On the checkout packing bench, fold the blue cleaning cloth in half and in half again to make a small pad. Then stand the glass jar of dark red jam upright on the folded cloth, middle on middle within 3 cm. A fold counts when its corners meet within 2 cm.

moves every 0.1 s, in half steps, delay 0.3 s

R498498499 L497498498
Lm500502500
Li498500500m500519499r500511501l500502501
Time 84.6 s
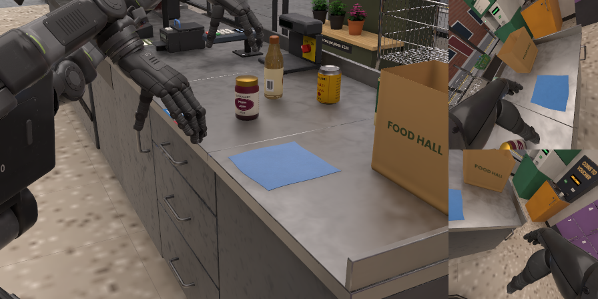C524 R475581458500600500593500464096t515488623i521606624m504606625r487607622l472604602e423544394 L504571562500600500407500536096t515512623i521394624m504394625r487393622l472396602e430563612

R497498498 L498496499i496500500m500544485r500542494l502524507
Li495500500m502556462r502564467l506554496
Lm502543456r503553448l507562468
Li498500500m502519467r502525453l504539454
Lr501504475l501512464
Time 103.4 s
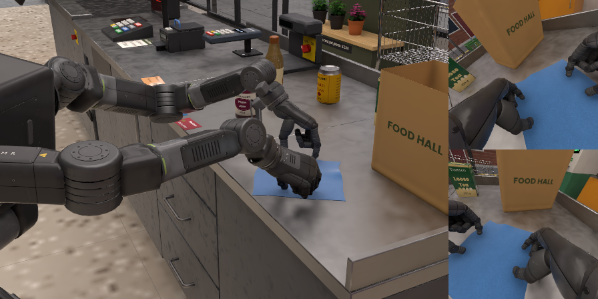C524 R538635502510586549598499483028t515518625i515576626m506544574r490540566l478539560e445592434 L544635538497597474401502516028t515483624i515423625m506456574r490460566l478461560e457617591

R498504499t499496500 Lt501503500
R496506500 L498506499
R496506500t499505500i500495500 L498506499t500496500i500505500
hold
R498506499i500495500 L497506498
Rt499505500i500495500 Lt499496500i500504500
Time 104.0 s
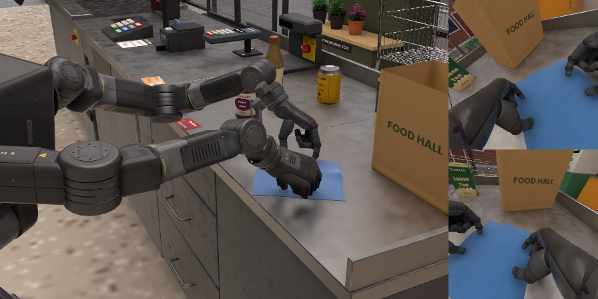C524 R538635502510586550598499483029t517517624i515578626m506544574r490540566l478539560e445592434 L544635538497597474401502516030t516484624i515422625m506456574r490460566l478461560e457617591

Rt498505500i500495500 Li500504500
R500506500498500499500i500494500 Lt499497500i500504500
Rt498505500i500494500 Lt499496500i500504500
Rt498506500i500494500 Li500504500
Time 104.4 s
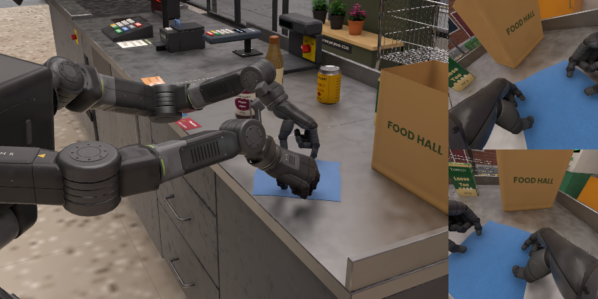C524 R537635502509586550599499483024t517519625i515573626m506544574r490540566l478539560e445592434 L543635538497597474401502517024t516481624i515427625m506456574r490460566l478461560e457617591

Rt498506500i500494500 Lt499496500i500504500
Rt498507499i500494499 Li500504500
Rt497508499i500493500 Lt498496500i500505500
Rt497508499i500494500 L498508499i500505500
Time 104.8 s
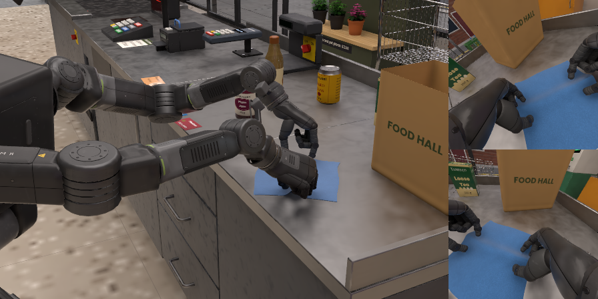C524 R537635502509586550599499483018t518522625i516566626m506544574r490540566l478539560e445592435 L543635538497597474401502517019t517478624i515432625m506457574r490460566l478461560e457617591

Ri500495500 Lt498496500i500505500
Rt498505500i501494500 L498508499t498495500i500505500
Rt498505500i501494500 L498506499i500505500
Rt498505500i501494500 Lt498495500i500505500
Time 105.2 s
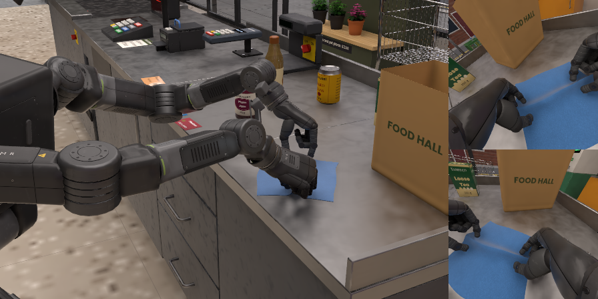C524 R538635502510586550599499483008t517529625i516559626m506544574r490540566l478539560e445592435 L543635538497596474401502516014t517476624i515437625m506456574r490460566l478461560e457617591

Rt497506500i500494499 Lt498495500i500505500
Rt497507499i500494498 Lt499495500i501505500
Rt497507499 L499508497t499495500i501505500
Rt497508499 Lt499495500i501505500
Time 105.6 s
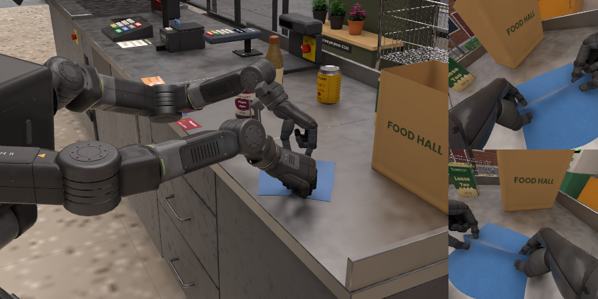C524 R537635502510586550599499483002t518532625i517553626m506544574r490540566l478539560e445592435 L543635538498597474401502517007t517472624i516443626m506456574r490460566l478461560e457617591

Rt497508499 Lt498495500i500505499
R501508498t497508499 L498508499t498494500i500505499
Rt497509499 L498508499t498493500i500501500
R500508496t497507498i500498499 Lt499493498i501506498
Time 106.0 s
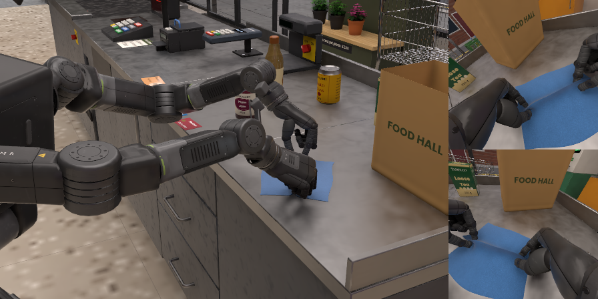C524 R537635502509586550599499483000t518535626i517551625m506544574r490540566l478539560e445592435 L544635538498597474401502516000t517467625i517448626m506456574r490460566l478461560e457617591

Rt498512496i502492497m500500498r500500499l500500499 Lt499488495i502513495m500500497r500500497l501499498
R502508497t498518494i502486495m500500497r500500497l501500497 Lt500483493i503518492
Rt499520493i503484494 L498508499t500481494i503517493m500500497r500500497l501499497
R500506496m500500497r500500497 Lm500500497r500500497
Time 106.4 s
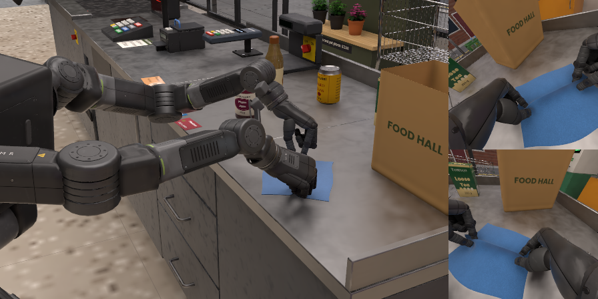C524 R537635502509586550599499483000t518537626i516553626m506544574r490540566l478539560e445592434 L543634538498596474401502516000t516465625i517449626m506456574r490460566l478461560e457617591

Rm500500497r500500497l501501497 Lm500500497r500500497l500500498
Rm500500497 L498508499m500500497r500500497l500500498
R499508497m500500497r500500497 Lm500500497r500500497l500500498
Rm500500497r500500497l500500498 Lm500500497l500499498
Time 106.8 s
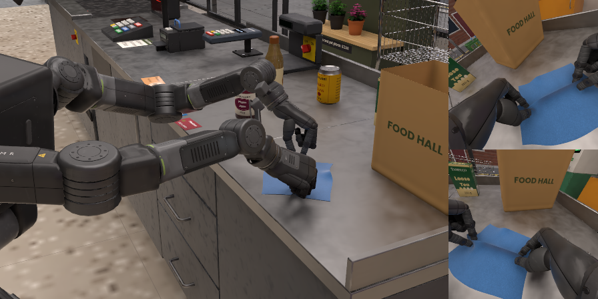C524 R537635502510586550599499483000t520537626i519552626m506544571r490540562l479539557e445592434 L544635538498596474401502516000t517465625i518450625m506456570r490460562l479460556e457617591

Rm500500497l500500498 Lm500500497r500499497l500499498
Rm500500497r500501497l500500498 Lm500500497l500499498
R500508496m500500497l500501498 L499510502m500499498r500499498l500499498
Lm500499498r500499498l500499498
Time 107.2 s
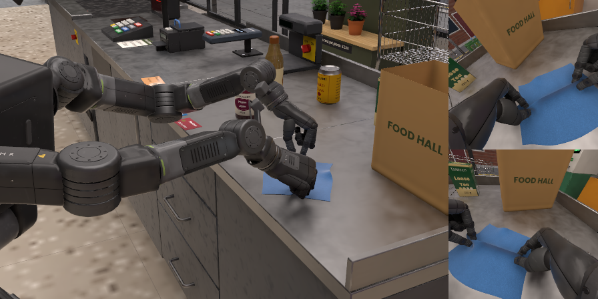C524 R537635502510586550599499483000t520537626i520552626m506544567r490540559l479540554e445592434 L543635538498596474401502516000t516465625i518450625m506456566r490460559l478459554e457617591

Rm500501498r499501499
R500510496r499502499l500501499 Lr499499499
Lr499499500
hold
Lr500499500
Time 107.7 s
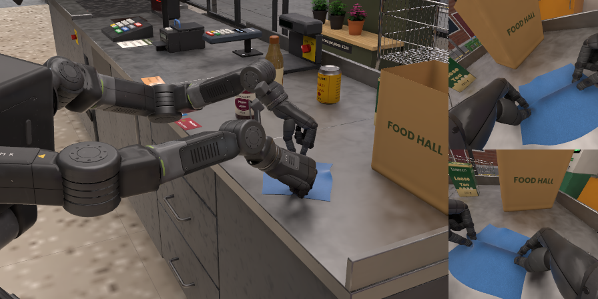C524 R537635502510586550599499483000t520537626i520552626m506545563r490543556l478542551e445592434 L544635538498596474401502517000t517464625i518450625m506455563r490457556l478458551e457617591

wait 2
R503494495497500501500 L502496501503500504500
R506476494 L506480501
R510452494 L510458499
R508434493498500495500t496515495i498489496 L510436499500500496500
R511428492497500489500t496511496i498492497 L513428498500500488500
R518432492497500485500m500500501r500500501l500500501 L518432496497500485500
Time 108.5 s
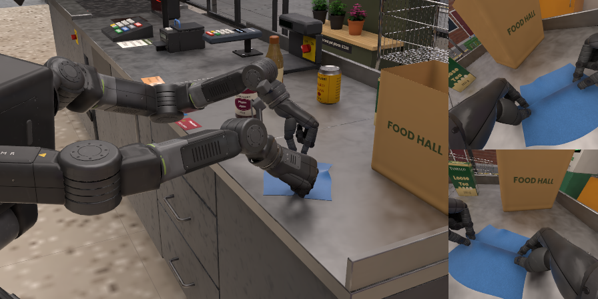C524 R539633502509587549599499483000t520537626i520552626m506545563r490543556l478542551e445590435 L545633538496597475401500516000t516464625i518450625m506455563r490457556l478458551e460616589

R526440491496500479500t498513496i501490497 L527440497497500480500
R531448490496500475500t499517495i502489496 L531446499496500475500
R520466493495500472500t499519494i502487495r500501500 L521464500496500470500
R506482494495502472500t499519494i503485494m500500499r500501499l501500499 L506482501495500472500
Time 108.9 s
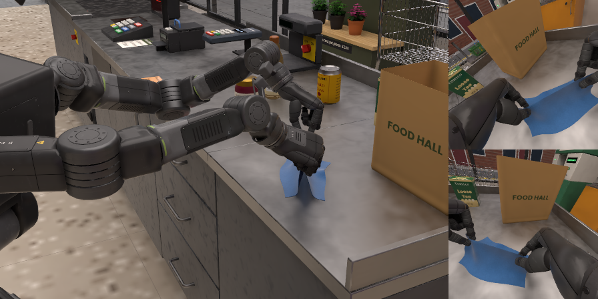C524 R543619501516586548598491484000t517536626i517551625m506545563r490542556l478542551e445583436 L549620537503596473402508517000t516464625i518450625m506455563r490457556l478458551e463612587

R496494495496500482500t499520493i503483493 L496494503496500482500
R496498495499500493500t499521493i503482493
hold
hold
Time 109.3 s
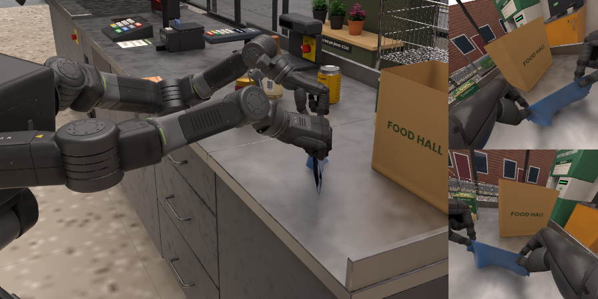C524 R547613501531584545595473484000t518538626i518552626m506545563r490543556l478542551e445582433 L553614537520593471405526516000t516464625i518450625m506455563r490457556l478458551e460614590

hold
hold
L497498501
hold
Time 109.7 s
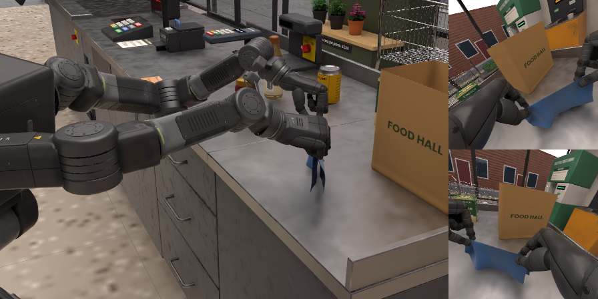C524 R547613501532583545595472484000t517538626i518552626m506545563r490543556l478542551e445582433 L553613537522593470405527516000t516464625i518450625m506455563r490457556l478458551e460614590

hold
hold
hold
hold
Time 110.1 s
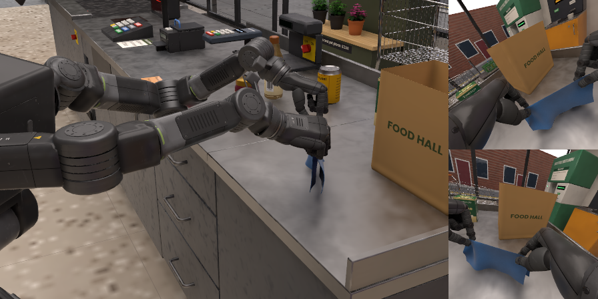C524 R547613501532583545595472484000t517538626i517552626m506545563r490543556l478542551e445582433 L553614537522593470405527516000t516464625i518450625m506455563r490457556l478458551e460614590

hold
hold
hold
hold
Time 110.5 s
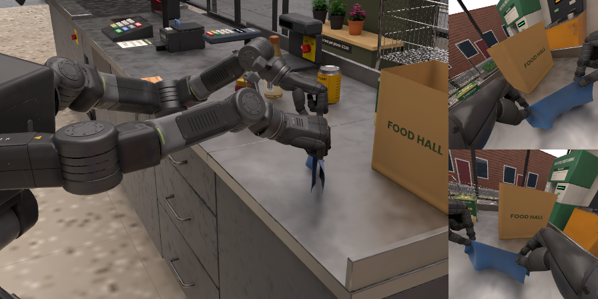C524 R547613501532583545595472484000t517538626i517552626m506545563r490543556l478542551e445582433 L553614537522593470405527516000t516464625i518450625m506455563r490457556l478458551e460614590

hold
hold
hold
hold
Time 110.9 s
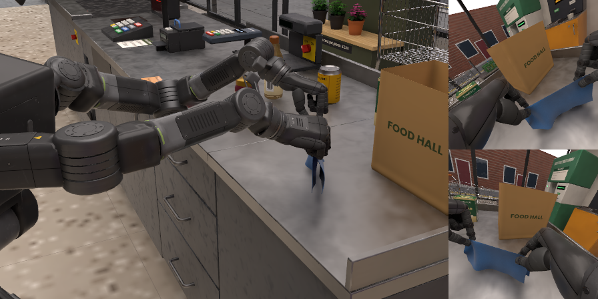C524 R547613501532583545595472484000t517538626i517552626m506545563r490543556l478542551e445582433 L553614537522593470405527516000t516464625i518450625m506455563r490457556l478458551e460614590

R476516498500502496500 L476516505500500496500
R453534501499502493500 L456534509499500493500
R441544506499500493500 L443542511500500491500
R441542506499500493500 L443540511499500493500
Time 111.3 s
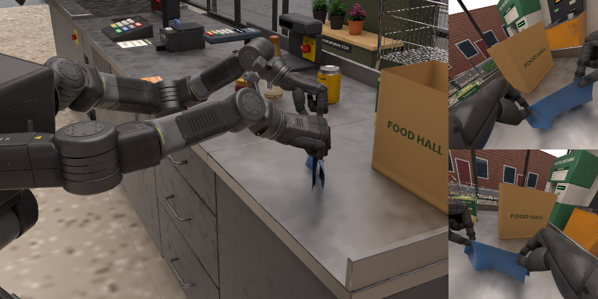C524 R547614501532583545595472484000t517538626i517552626m506545563r490543556l478542551e445582431 L553614537522593470405528516000t516464625i518450625m506455563r490457556l478458551e458615591

R441544506498500495500 L444542510498500495500
R444542505498500495500 L442540509498500495500
R443540507 L441538510498500495500
R442538509500500496500 L441536510500500496500
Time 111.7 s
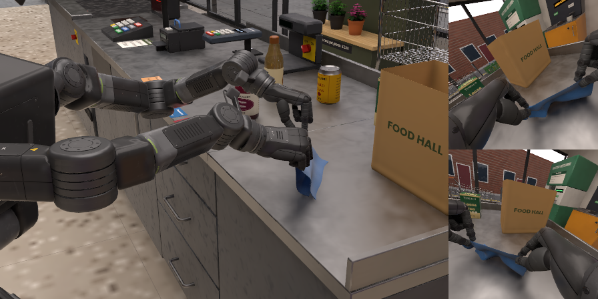C524 R536622502537581545593466484000t517538626i517552626m506545563r490543556l478542551e445587422 L542622539527591470407533516000t516464625i518450625m506455563r490457556l478458551e445616601

R450532506500500496500 L449532508500500496500
R463522504499500497500i502483493l499500500 L462522506t500483494
R481510501t499512495i501491496m500499503r500499502l500499501 L480512503t500490496i501508496m500500502r500501502l500501501
R491502500500500504500t498497498i498506500m500499506r500499503l501498505 L493502501502500505500t499503499i498493500m500501507r500501504l501502505
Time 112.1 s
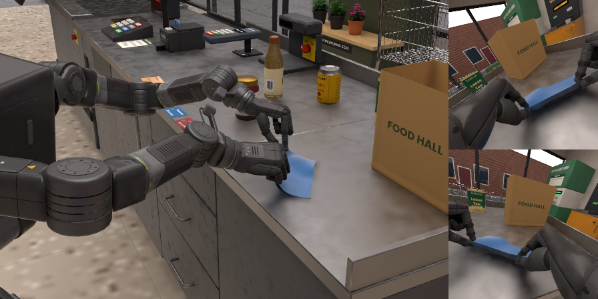C524 R525630504540580544592463484000t517538626i517552626m506545563r490543556l478542551e443594418 L531630541531590469408537516000t516464625i518450625m506455563r490457556l478458551e433620606

R494498499501500507500t497487499i496517500m500498508r500498508l501499506 L496498500502500508500t499511499i498482500m500501507r500503507
R492496498501500510500t498485499i497518499m500499508r500498507l501498507 L493496501503500511500t498514500i497480500m500500506r500502508
R486494501504500514500t499487500m500498504 L484494500502500513500t499511500i498485500m500500502r500501505
R482488504503500515500t500495500i500506500m500500502r500499503 L481488501504500514500t500505500i499494500m500500502r500500502l500500502
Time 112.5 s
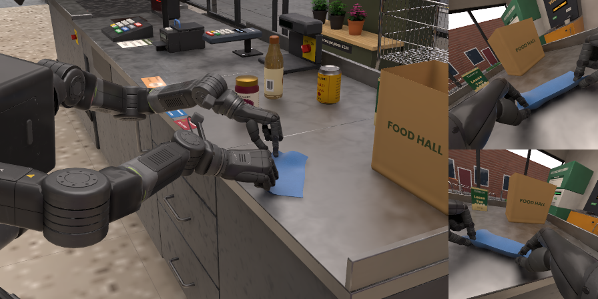C524 R521633505539581544592464484000t516538625i517554626m506544567r490542558l478540553e443594417 L528633541530590469408536516000t516464624i517447625m507456567r490458559l478460554e431620606

R476482505503500515500i500501500m500501502l500500501 L478484502503500515500t500501500m500500502r500500502
R477476503503500515500t500499500 L478474502502500517500t500502500i500499500r500500501
R486458501504500518500t500494500i500505500 L486456501504500518500t500506500i500494500m500500502l500500502
R496440500504500521500 L495440497503502520500
